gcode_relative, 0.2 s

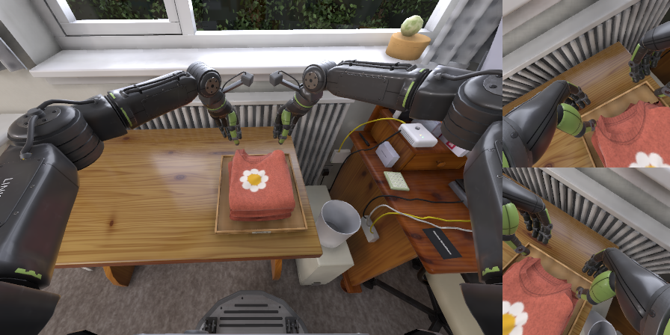R 592 -93 101, -36 22 -91, 93 15 -34, 32, tips 15 23 125, 21 70 125, 4 71 125, -12 71 122, -28 73 109. L 594 46 95, -34 -26 -90, -94 2 35, 32, tips 15 -23 124, 21 -70 125, 4 -71 125, -13 -71 122, -27 -73 109. Base. Head 0 49. Camera 102 0 514, 66 0 -75, 0 -100 0

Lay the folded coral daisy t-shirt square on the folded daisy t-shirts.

T1 G91 G1 X3.9 Y-0.6 Z9.9 A0.0 B0.0 C0.0 S32.1
T2 G91 G1 X1.0 Y0.7 Z10.6 A0.0 B0.0 C0.0 S32.6
